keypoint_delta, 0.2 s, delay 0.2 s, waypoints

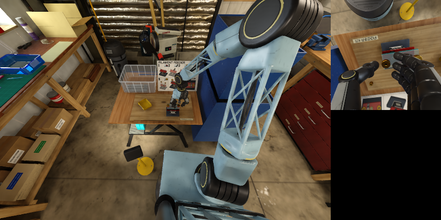R 114 736 574, 0 100 0, -98 0 22, 36, tips 0 -31 175, 30 28 178, 0 28 178, -30 28 178. Camera 870, 0 82 57, 100 0 0

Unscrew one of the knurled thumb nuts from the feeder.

R501500500473500459523500540t500500500i500499500m500500500r500498499
